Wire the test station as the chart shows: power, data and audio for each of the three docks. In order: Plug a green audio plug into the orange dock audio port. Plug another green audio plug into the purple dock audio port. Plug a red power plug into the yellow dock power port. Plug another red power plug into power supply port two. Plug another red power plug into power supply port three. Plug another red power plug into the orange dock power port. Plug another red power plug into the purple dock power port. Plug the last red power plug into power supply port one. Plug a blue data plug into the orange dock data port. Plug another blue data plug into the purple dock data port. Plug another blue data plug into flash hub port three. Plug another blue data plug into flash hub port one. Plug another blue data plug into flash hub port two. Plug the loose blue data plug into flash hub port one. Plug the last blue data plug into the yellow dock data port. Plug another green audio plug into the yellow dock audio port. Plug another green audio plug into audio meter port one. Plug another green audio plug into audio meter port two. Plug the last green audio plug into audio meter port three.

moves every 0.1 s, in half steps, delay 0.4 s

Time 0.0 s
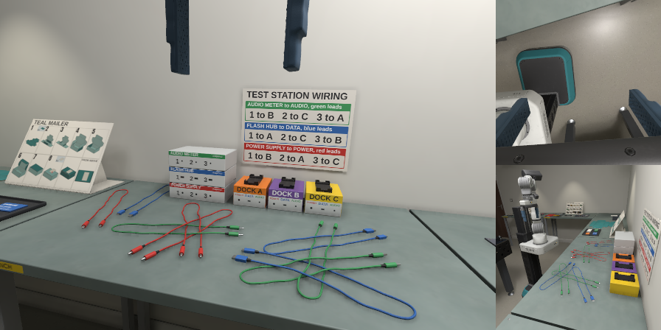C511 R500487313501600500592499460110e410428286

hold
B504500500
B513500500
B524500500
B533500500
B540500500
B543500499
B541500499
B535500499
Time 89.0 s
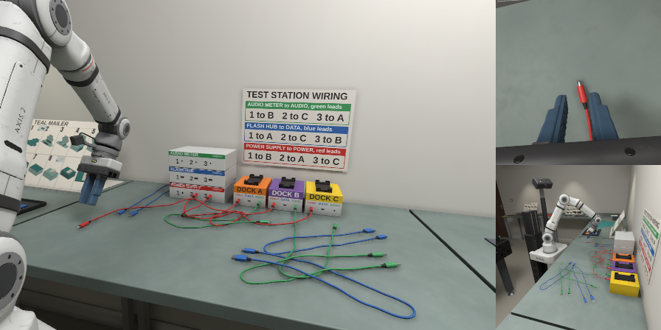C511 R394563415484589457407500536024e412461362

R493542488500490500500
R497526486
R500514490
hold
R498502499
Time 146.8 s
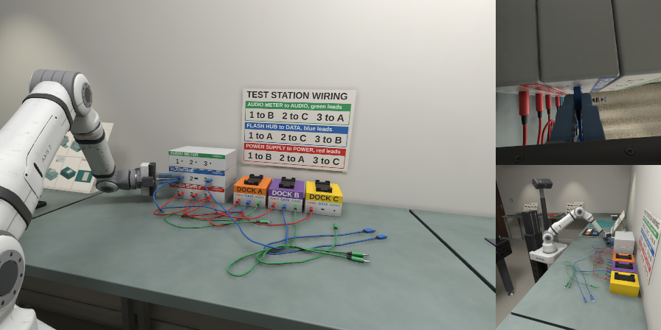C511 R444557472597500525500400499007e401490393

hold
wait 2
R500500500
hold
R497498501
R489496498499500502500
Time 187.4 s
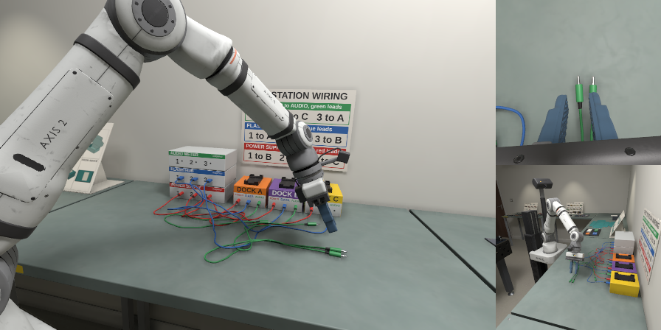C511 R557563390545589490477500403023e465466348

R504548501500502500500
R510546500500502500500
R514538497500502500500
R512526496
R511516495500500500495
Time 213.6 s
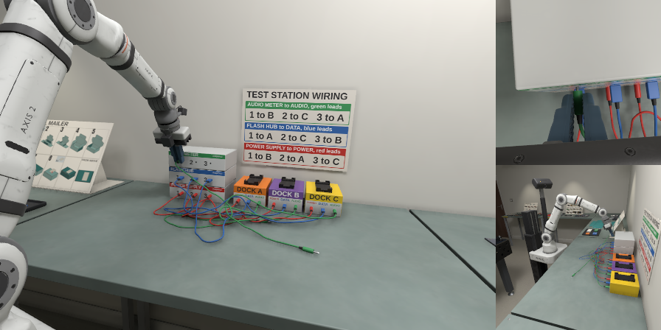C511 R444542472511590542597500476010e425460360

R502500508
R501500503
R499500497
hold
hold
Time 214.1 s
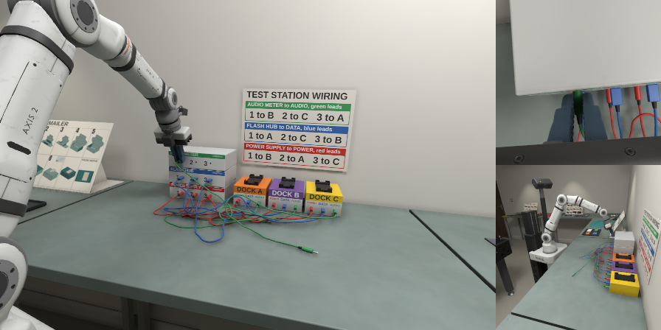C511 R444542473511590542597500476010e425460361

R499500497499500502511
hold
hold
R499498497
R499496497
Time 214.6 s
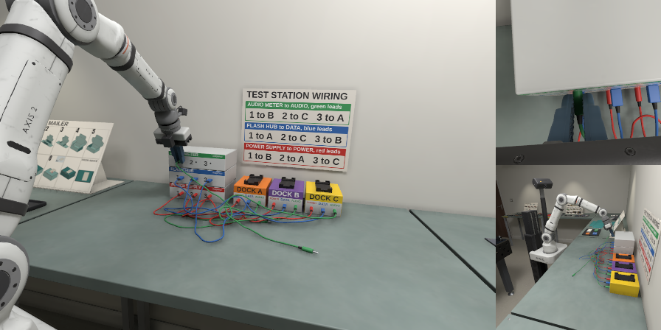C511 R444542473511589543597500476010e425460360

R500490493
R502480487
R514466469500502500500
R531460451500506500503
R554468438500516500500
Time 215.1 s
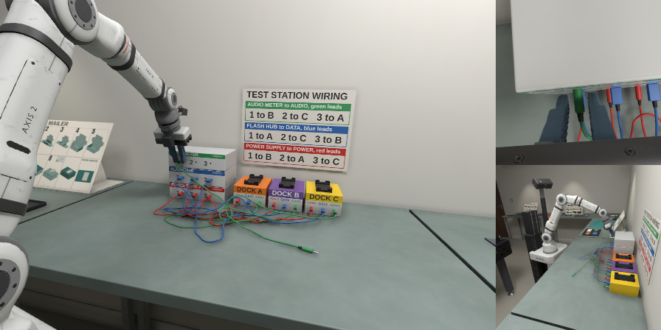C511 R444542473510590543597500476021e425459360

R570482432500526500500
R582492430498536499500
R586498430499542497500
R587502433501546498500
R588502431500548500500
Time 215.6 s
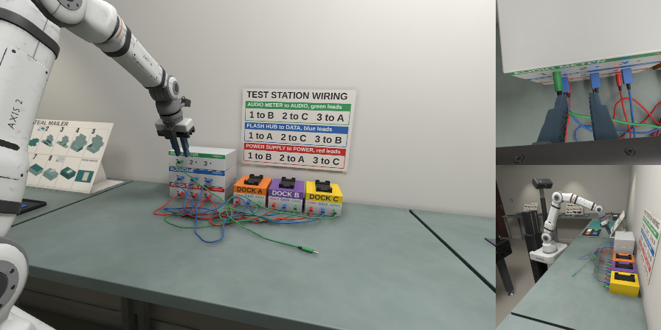C511 R451534463513590543595501470024e425455350

R588502431498548499500
R588504431498546499500
R587506433498546499500
R586508430498548499500
R585512432498548499500
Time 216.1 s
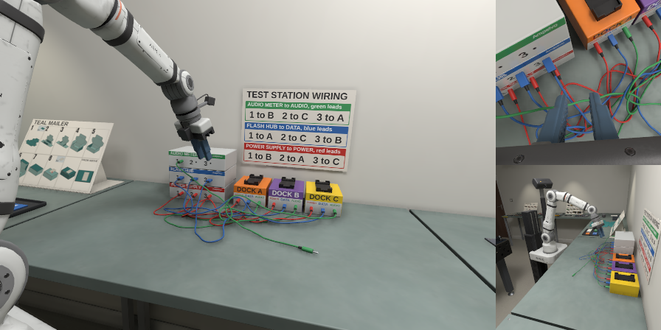C511 R474533444528589535577501436024e427452339

R585516432498546499500
R587520433499546497500
R584524434499548497500
R581530434498548499500
R579538437498546499500
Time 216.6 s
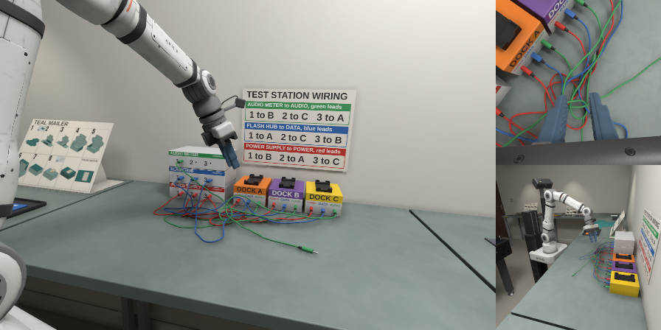C511 R498535425540590519543500409024e431451336

R578546439498546499500
R574552441498546499500
R568558447501546498500
R559560453501544498500
R545554463498536499500
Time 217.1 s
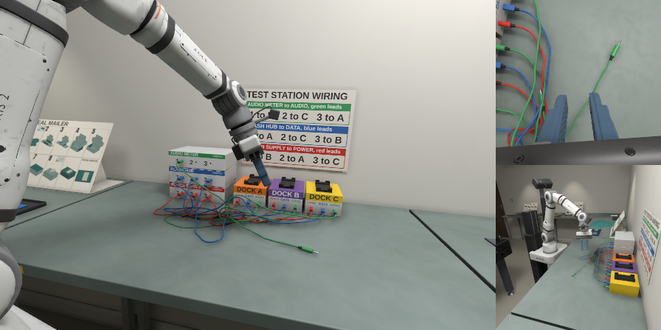C511 R520543407545589500500500400024e439454340

R532544474498526499500
R518532484498516499500
R510520492500510500500
R504510498
hold
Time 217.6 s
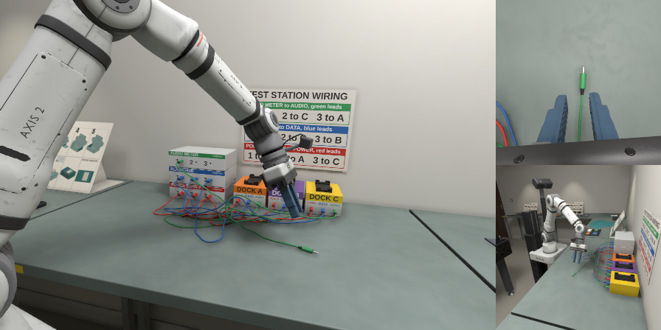C511 R537558393541589482460500408024e453460347

R498500499
hold
hold
R497508501
R497518501499502497500
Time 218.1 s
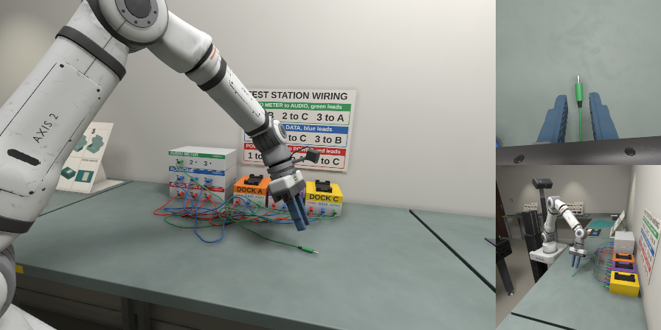C511 R540563390539589478452500412024e457463349

R500536500
R504548498500502500500
R508548491500502500500
R514540490
R513526492
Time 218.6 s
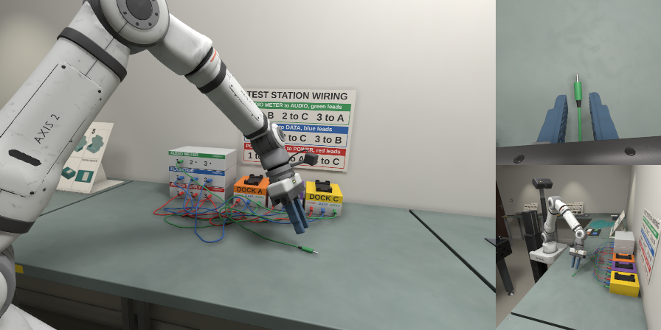C511 R540566391540589478452500412024e458464350

R508514496
R502504497
R501502498
hold
R500500500500502500476
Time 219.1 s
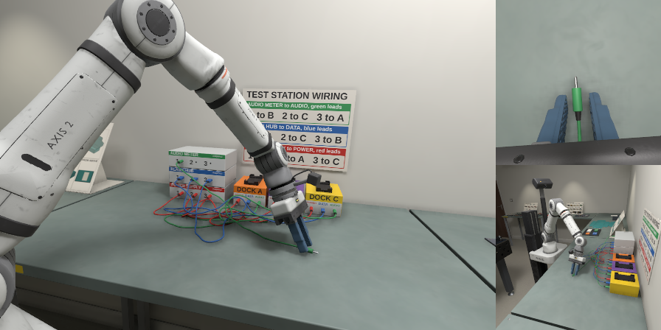C511 R542577389540589477451500413024e463468353

hold
hold
hold
hold
hold
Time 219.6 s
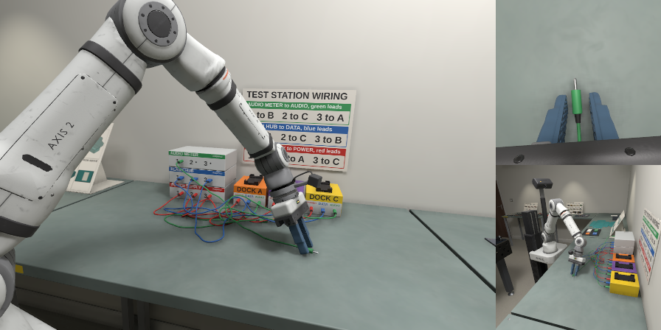C511 R543577389540589477450500413024e463468353

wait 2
R500488500
R499474502500498500500
R491452506500496500500
R484432513500494500500
R469420525500484500500
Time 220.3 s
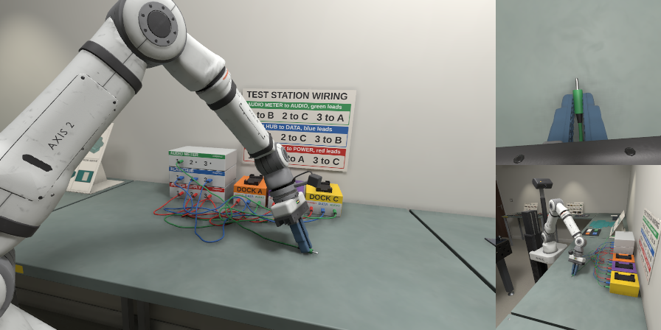C511 R542577389540589477450500413010e463468353

R456420536500474500500
R444426544499464502500
R436436551499458502500
R430448557500454500500
R425458560502454501500
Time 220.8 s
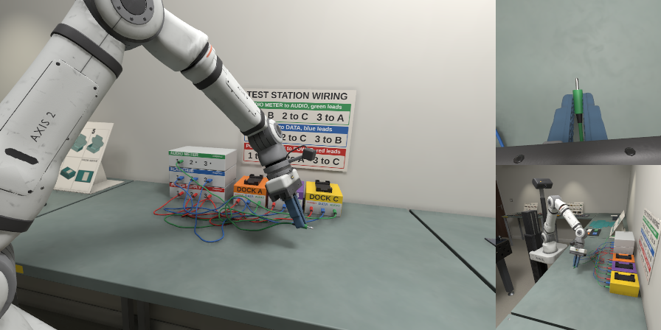C511 R538561393542589481459500409010e456462349

R424464562501454503500
R423472564501454503500
R420478564501452503500
R418482563502452501500
R417486565502454501500
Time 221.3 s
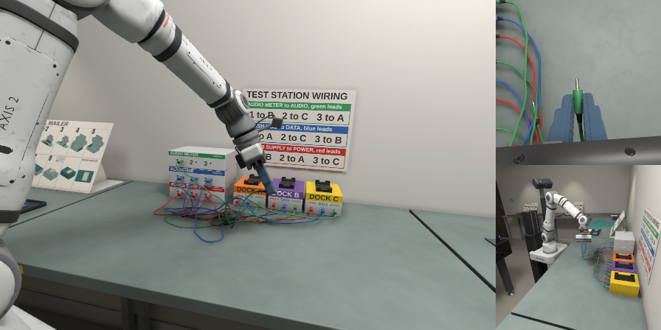C511 R519545408546589499498500400010e441455342

R419488566499454502500
R418490568499452502500
R416490566501452503500
R417488565502454501500
R419488566502454501500
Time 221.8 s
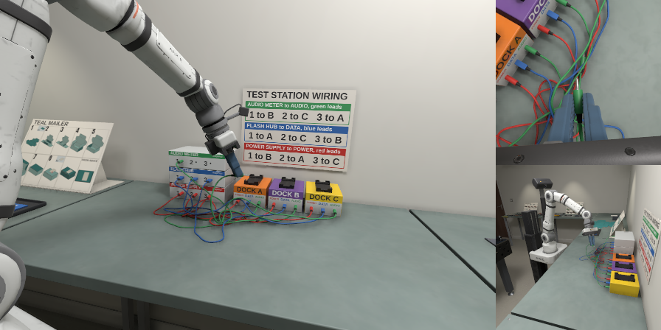C511 R496540426542589519542500409010e432452338

R418488568501452503500
R418490568501452503500
R423496566499454502500
R431504562499456502500
R450518553502464501500
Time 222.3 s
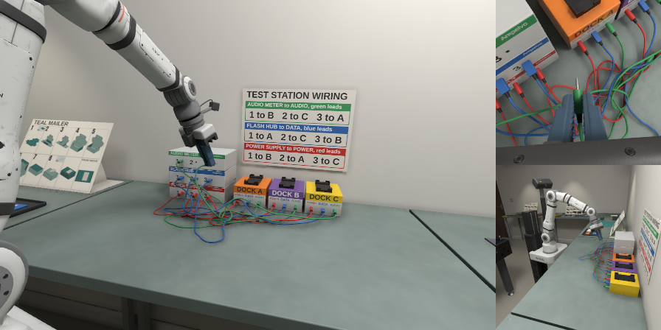C511 R474537444529589534577499436010e428452340

R471530539502472501500
R489528524502482501500
R498520513500490500500
hold
R500502500
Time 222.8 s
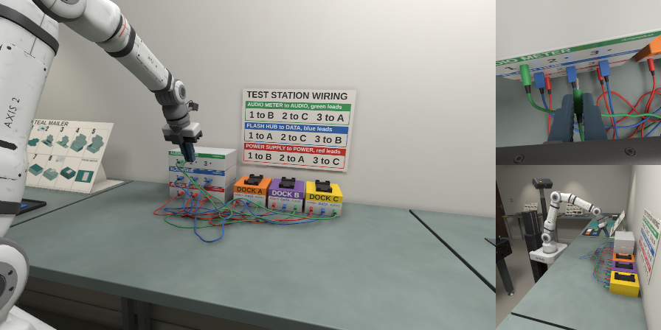C511 R456538460514590542595499470010e427455348

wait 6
R502500501
R502500504
R503500507
R504500508
R504500508
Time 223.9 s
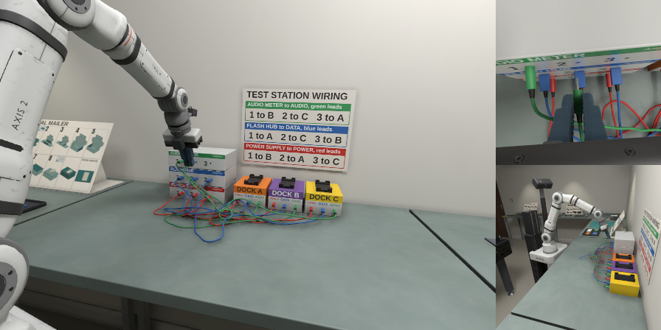C511 R455542463511590543597499477010e428456352

R503498509
R503498509
R503498509
R503500509
R502500511
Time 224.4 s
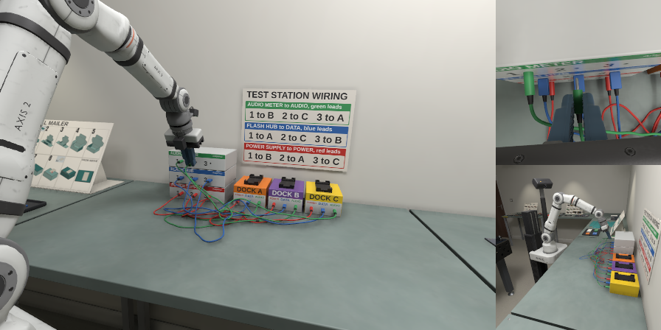C511 R456542464511590543597499477010e428457354

R502500511
R502500511
R502502511
R503502514
R503502514
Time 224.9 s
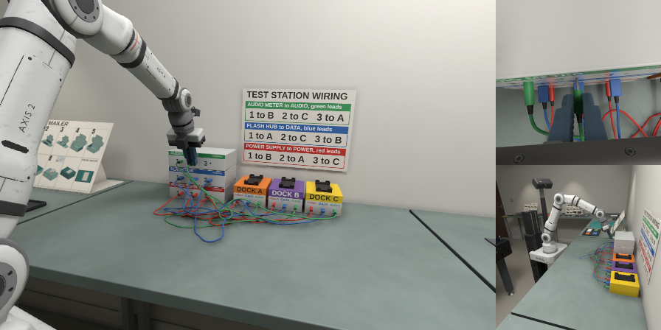C511 R457542467511590542597499477010e429458356

R503502514
R503502517
R504502519
R505502521
hold
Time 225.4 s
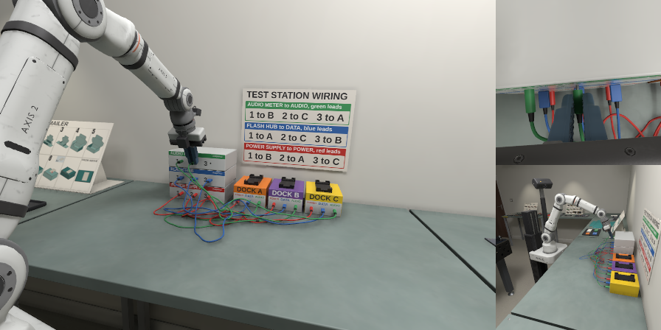C511 R458542469511590542597499477010e429459358

R503502514
R502502511
R501502506
R499502502
R499502497
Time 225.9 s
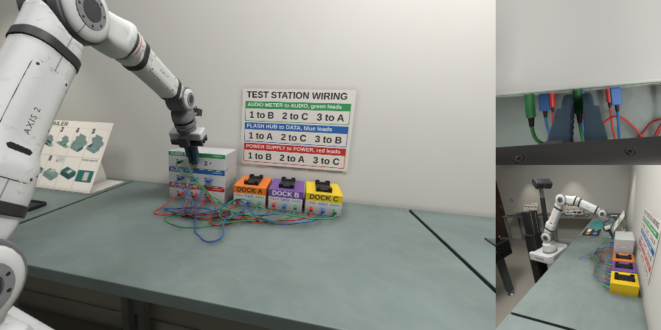C511 R458542470510590541597499477010e430460360

hold
hold
R499502497499500502511
hold
hold
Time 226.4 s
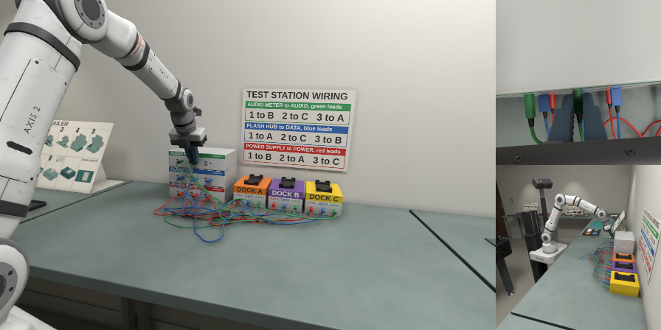C511 R458542470511590543597499477010e429459359

hold
hold
hold
R498498499
R499490494
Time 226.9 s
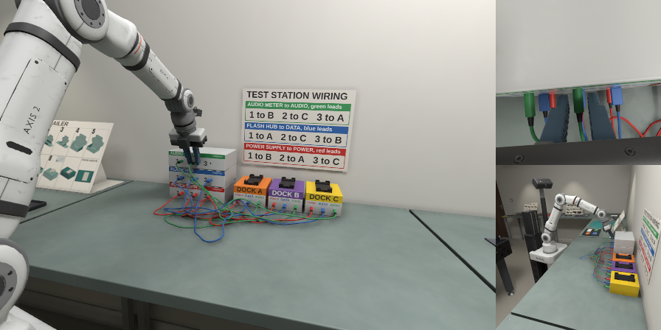C511 R458542470510590543597500477021e429459358

R499480487
R506464473498502499500
R516456458494506501500
R535466442488516504500
R555484433481524506500
R566498431474532509500
R570504432469540513500
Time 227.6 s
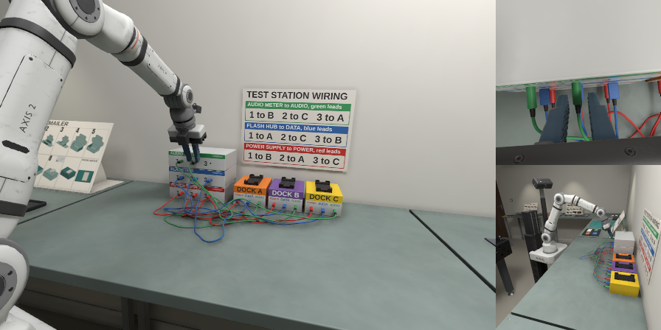C511 R458538467511590542597499476021e429458355

R570512432470544516500
R568520432470544519500
R565532433471544521500
R563544439473544523500
R556558446475542526500
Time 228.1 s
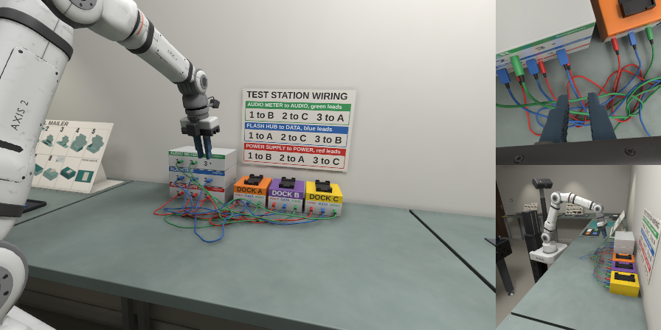C511 R473534449512597522588500453021e433456351

R547568452478542529500
R540572459481542528500
R532572466484540528500
R523564477489534524500
R516552484492526519500
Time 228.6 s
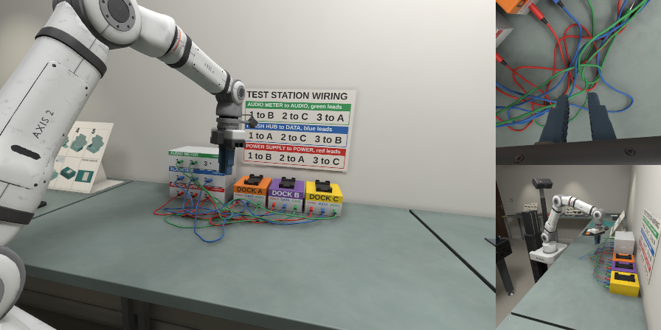C511 R490544432493600495562500422021e446463358

R507534490495516511500
R503522495498508506500
hold
hold
hold
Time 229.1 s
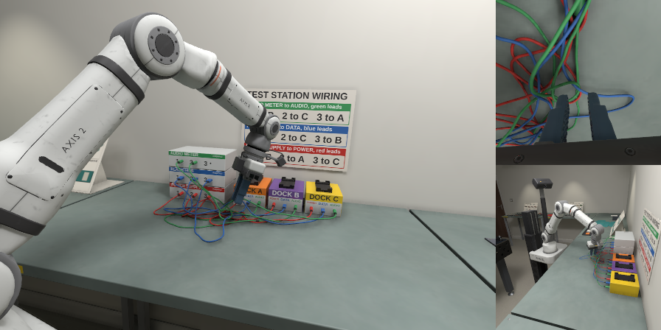C511 R498562423467594489532500405021e461473364

R509514497
R516528494
R513534492
R504534491
R498528492
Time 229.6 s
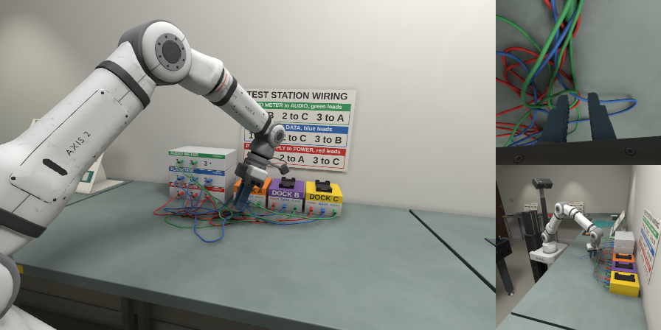C511 R498565423464593489529500404021e462474364

R497520498
R494510505
R493504510
R496506509
R499510504
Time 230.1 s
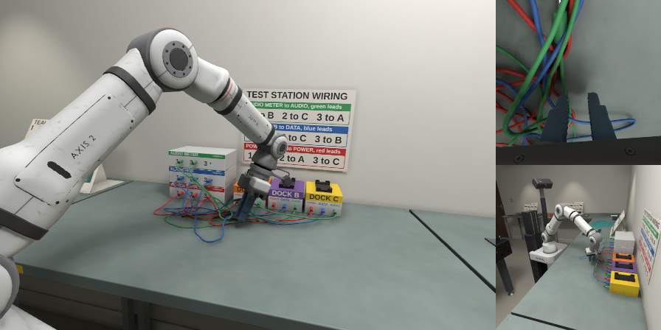C511 R500573421464593489529500404021e465477365

R500512500
R500510500
R500506500
hold
R500500500500500500480
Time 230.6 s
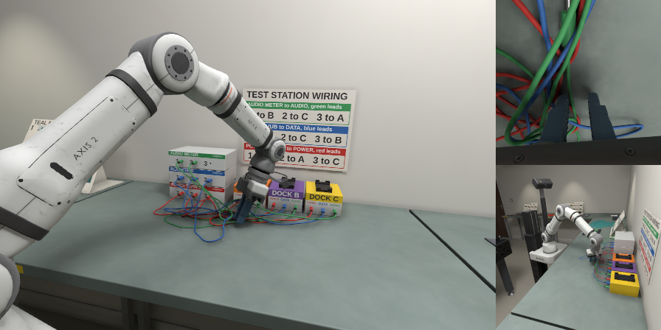C511 R499576423464593489529500404021e465478367

hold
hold
hold
hold
hold
hold
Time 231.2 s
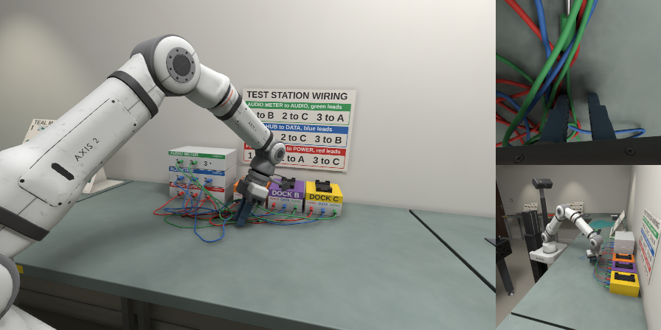C511 R499577423464593489529500404020e466479367

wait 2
R498500492
R495498482
R493496468
R493496454
R496496442
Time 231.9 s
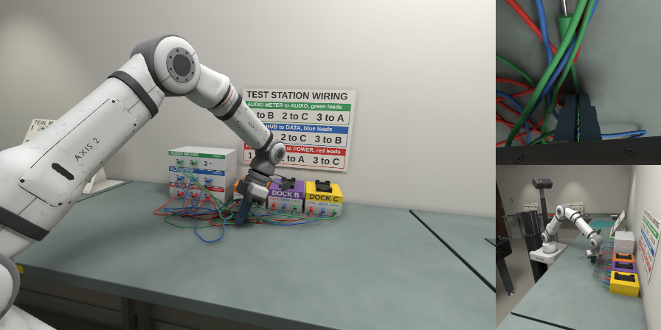C511 R499577423464593489529500404003e466479367

R498496436
R501498435
R503500439
R503502449
R503502461
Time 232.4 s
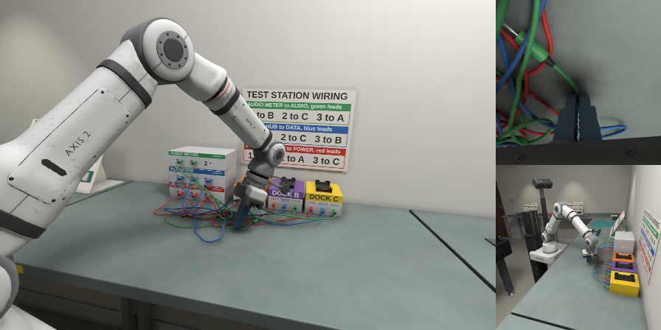C511 R498577413464593490529500404003e464473361

R504500473
R502500482
hold
hold
hold
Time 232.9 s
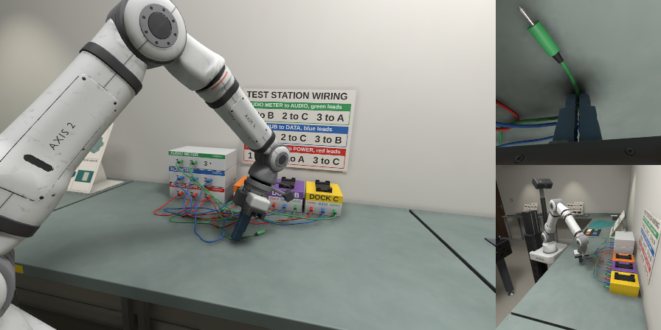C511 R499577398464593489529500404003e463468353

R500500500500500500530
hold
hold
hold
hold
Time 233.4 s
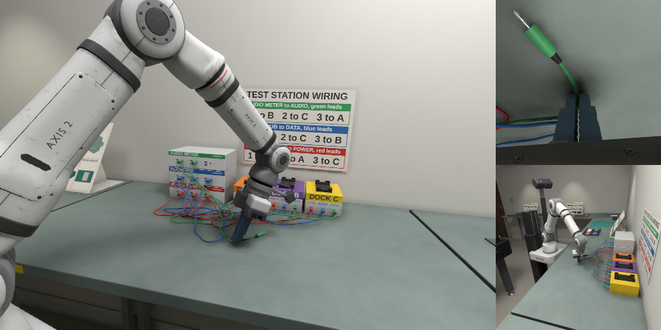C511 R499577396464593489529500404003e463467352

hold
hold
hold
R500498500
R500494500
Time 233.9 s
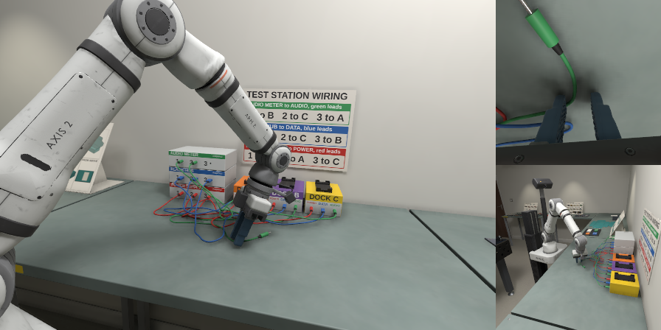C511 R499577396464593489529500404031e463467352

R502486501
R503476502501498496500
R508470506502494489500
R515468510506488480500
R523470513511482473492
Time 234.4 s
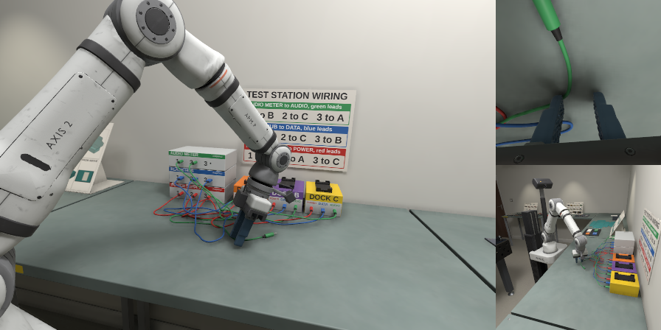C511 R499576396464593489529500404033e463467352

R524472514515478467500
R526476518519476462500
R530478520520474460500
R531482519521474461500
R531486519525476464500
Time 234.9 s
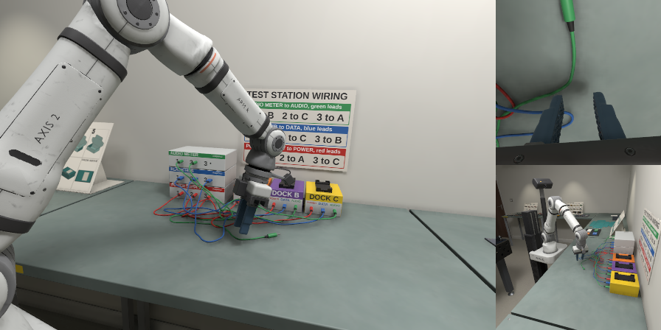C511 R502569398478597491537500407029e457463349

R526490518521478469500
R522496515519482476500
R517500511514488483500
R511502505510492490500
R503502502
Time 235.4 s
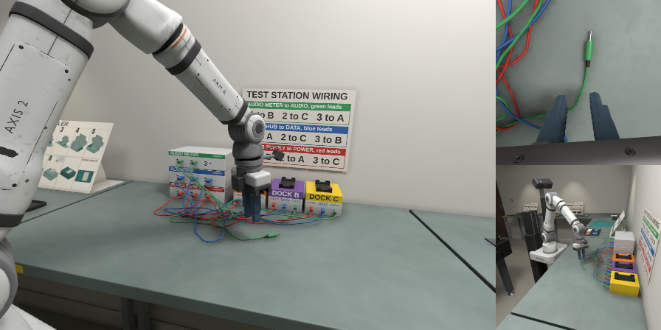C511 R510564403513599510558500418025e446456341

R502502501501500498500
hold
hold
hold
R503504499501506498500
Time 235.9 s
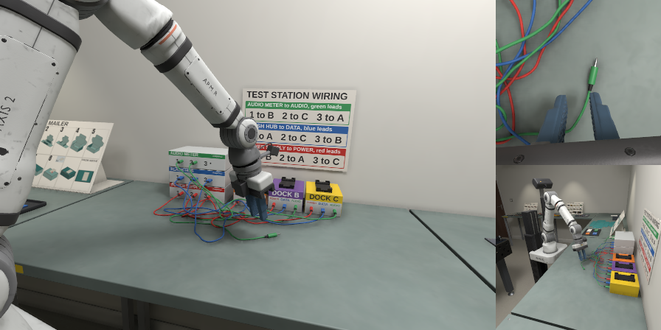C511 R514563406525594522566500425025e444455339

R507512497502512497500
R515524496504520493500
R523532494506528492500
R527538496506530492500
R528538502503528492500
